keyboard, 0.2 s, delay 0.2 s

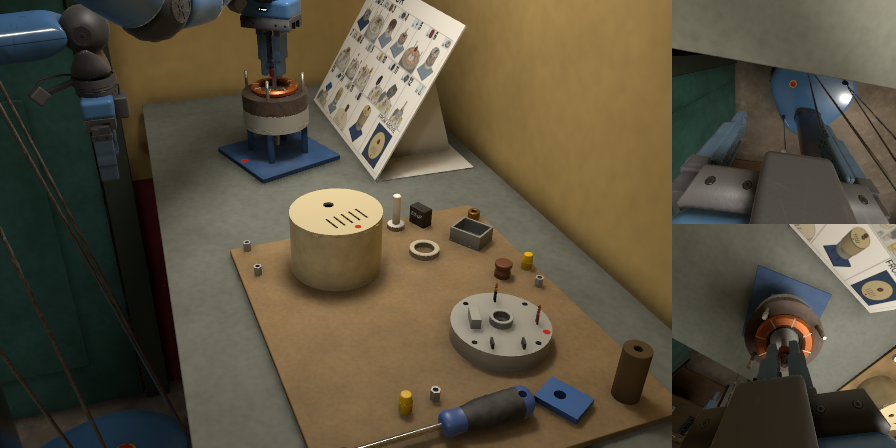R -114 382 1187, 0 100 0, 92 0 -40, 15. L -393 501 1060, 0 100 0, 27 0 -96, 94. Base. Camera 1406, 0 51 86, 100 1 0

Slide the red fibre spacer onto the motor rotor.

R> f4 s1 x6
